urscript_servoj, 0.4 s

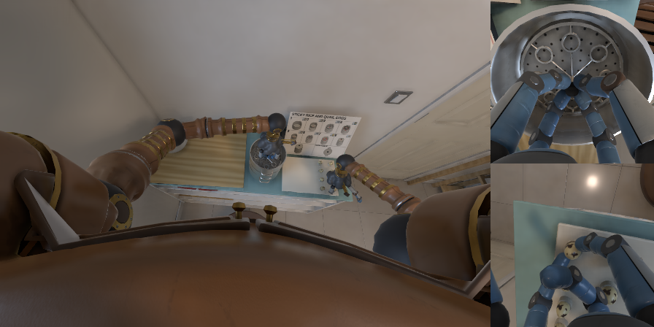R joints 86 55 -126 91 40 -79 -22, 411 -530 41, -20 -26 -95, 57 75 -32, 96, tips 0 -141 158, 19 1 180, 0 -26 113, -19 0 180. L joints 21 51 -96 99 51 -90 125, 521 -82 217, 0 0 -100, -71 -70 1, 14, tips 0 16 179, 17 0 179, 0 -17 179, -17 0 179. Torso joints 650. Base. Camera 95 2 1050, 39 4 -92, 10 -100 0
servoj([1.5011, 0.9594, -2.2021, 1.5866, 0.7067, -1.3762, -0.3903]) # right
rq_move(130) # right
set_thumb([0.000, -0.141, 0.158]) # right
set_index([0.019, 0.001, 0.180]) # right
set_middle([0.000, -0.026, 0.113]) # right
set_ring([-0.019, 0.000, 0.180]) # right
servoj([0.3587, 0.8891, -1.6816, 1.7274, 0.8831, -1.5783, 2.1849]) # left
rq_move(237) # left
set_thumb([0.000, 0.016, 0.179]) # left
set_index([0.017, 0.000, 0.179]) # left
set_middle([0.000, -0.017, 0.179]) # left
set_ring([-0.017, 0.000, 0.179]) # left
set_torso([0.650])
set_base([0.000, 0.000, 0.0000])

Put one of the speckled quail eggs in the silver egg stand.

servoj([1.5076, 0.9685, -2.1999, 1.6079, 0.7107, -1.3887, -0.3866]) # right
rq_move(131) # right
set_index([0.006, 0.002, 0.173]) # right
set_ring([-0.007, -0.001, 0.174]) # right
servoj([0.3588, 0.8886, -1.6819, 1.7266, 0.8833, -1.5773, 2.1842]) # left
rq_move(229) # left
set_thumb([0.000, 0.019, 0.179]) # left
set_index([0.019, 0.000, 0.179]) # left
set_middle([0.000, -0.020, 0.180]) # left
set_ring([-0.020, 0.000, 0.179]) # left
set_base([0.000, 0.000, -0.0003])
